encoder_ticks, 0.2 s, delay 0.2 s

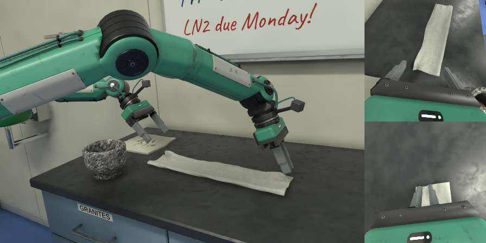R joints -60 130 15 54 114 -59 -100, 627 -770 896, 0 -39 -92, -100 -2 1, 18. L joints 89 -15 -92 49 -71 49 -28, 643 -343 938, 5 -67 -74, -100 -9 1, 100. Torso joints 557. Camera -113 -935 1228, 81 52 -26, 52 -85 -8
1366,3525,2214,2666,3347,1372,916,18,3057,1872,1004,2604,1236,2606,1731,100,557

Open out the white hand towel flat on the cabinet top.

1322,3540,2213,2663,3326,1412,949,18,3057,1872,1004,2605,1236,2606,1731,100,557
